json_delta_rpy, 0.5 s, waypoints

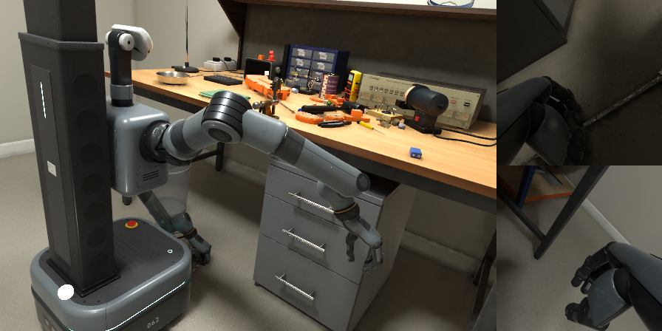R 283 -730 486, -1 1 -100, 21 -98 -1, 24, tips 17 27 123, 25 67 124, 6 67 125, -14 67 121. L 405 -23 -1, 0 0 -100, -43 90 0, 0, tips 17 -36 108, 25 -54 109, 6 -44 75, -13 -40 67. Camera -538 -928 1044, 74 55 -38, 62 -78 10

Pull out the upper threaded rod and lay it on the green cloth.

{"right": {"position": {"x": -0.1, "y": -0.1, "z": -0.2}, "grip": 0.24, "thumb": {"thumb_x": 0.1, "thumb_y": -0.2, "thumb_z": 0.0}, "index": {"index_x": 0.2, "index_y": 0.3, "index_z": 0.0}, "middle": {"middle_x": 0.0, "middle_y": 0.1, "middle_z": 0.0}, "ring": {"ring_x": -0.3, "ring_y": 0.3, "ring_z": 0.0}}, "left": {"position": {"x": -1.2, "y": 2.8, "z": -3.1}, "rotation": {"roll": 0.3, "pitch": 0.0, "yaw": 0.0}, "thumb": {"thumb_x": 1.0, "thumb_y": -2.0, "thumb_z": -2.0}, "index": {"index_x": 0.1, "index_y": 3.0, "index_z": -1.9}, "middle": {"middle_x": 0.0, "middle_y": -0.1, "middle_z": -5.4}, "ring": {"ring_x": -0.1, "ring_y": 0.0, "ring_z": -5.4}}}
